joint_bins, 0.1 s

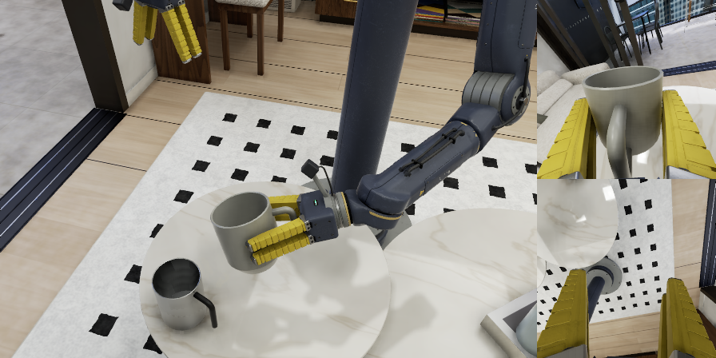R joints 71 35 -84 104 109 -108 91, 558 -161 904, 0 0 -100, 20 -98 0, 110. L joints 9 19 -11 75 107 -38 92, 655 216 723, 77 -59 -25, -64 -73 -24, 100. Camera 974 606 1325, -50 -53 -68, -74 68 1

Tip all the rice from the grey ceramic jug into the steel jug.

128 128 128 128 128 128 128 255 133 131 123 126 119 130 135 212
